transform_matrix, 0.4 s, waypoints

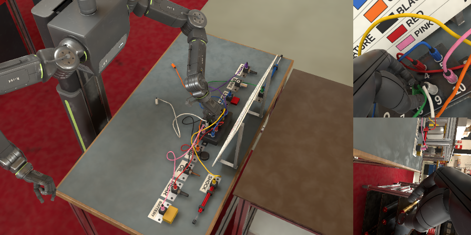R 156 -555 120, 44 -55 -71, 78 62 0, 12, tips 13 22 105, 13 57 105, 6 36 62, -8 34 56, -18 33 50. L 518 77 59, -10 -6 -99, -99 -8 10, 7, tips 12 -25 104, 13 -53 105, 6 -37 63, -8 -34 56, -18 -33 50. Base. Camera 900 -897 1381, -31 55 -78, 89 46 -3
right matrix: -0.442 0.783 0.438 0.156 0.555 0.622 -0.552 -0.555 -0.705 -0.001 -0.709 0.120; gripper: 0.012; thumb: 0.013 0.022 0.105; index: 0.013 0.057 0.105; middle: 0.006 0.036 0.062; ring: -0.008 0.034 0.056; little: -0.018 0.033 0.050
left matrix: 0.086 -0.992 -0.096 0.518 -0.995 -0.081 -0.057 0.077 0.048 0.100 -0.994 0.059; gripper: 0.007; thumb: 0.012 -0.025 0.104; index: 0.013 -0.053 0.105; middle: 0.006 -0.037 0.063; ring: -0.008 -0.034 0.056; little: -0.018 -0.033 0.050
base: 0.000 0.000 0.000

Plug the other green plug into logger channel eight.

right matrix: -0.441 0.783 0.439 0.156 0.555 0.622 -0.553 -0.555 -0.706 0.000 -0.709 0.120; middle: 0.005 0.037 0.062; ring: -0.008 0.034 0.055
left matrix: 0.086 -0.992 -0.096 0.517 -0.995 -0.081 -0.057 0.078 0.048 0.100 -0.994 0.058; gripper: 0.001; thumb: 0.012 -0.029 0.104; index: 0.014 -0.048 0.105; ring: -0.008 -0.034 0.055; little: -0.018 -0.033 0.049
